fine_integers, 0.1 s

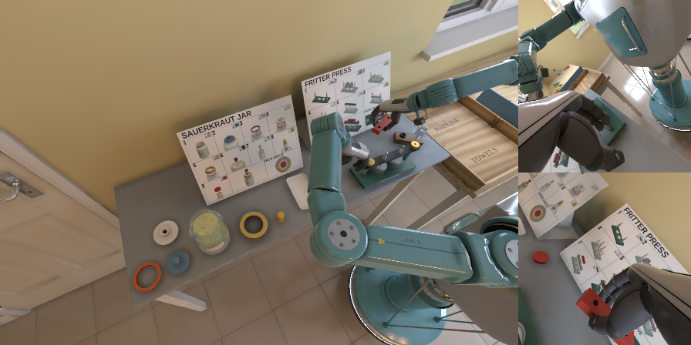R 550 10 160, 0 -1 -100, 94 34 0, 23, tips 15 28 124, 21 65 125, 4 65 126. L 431 258 194, 1 0 -100, 26 97 0, 45, tips 15 -17 125, 21 -77 125, 4 -77 126. Base. Camera 157 680 846, 50 -21 -84, -43 -90 -4
55015,950,15984,18034,25664,-71,2266,1548,2755,12404,2139,6511,12466,415,6531,12567,43147,25845,19355,4141,31069,8,4545,1519,-1657,12463,2147,-7686,12492,379,-7718,12562,0,0,0

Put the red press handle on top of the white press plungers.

51047,2296,17183,20085,24038,-179,763,1637,4604,11881,2078,5376,12113,479,5702,12221,43133,25861,19346,4141,31067,7,4551,1483,-1598,12486,2144,-7706,12494,382,-7711,12566,-1,9,0
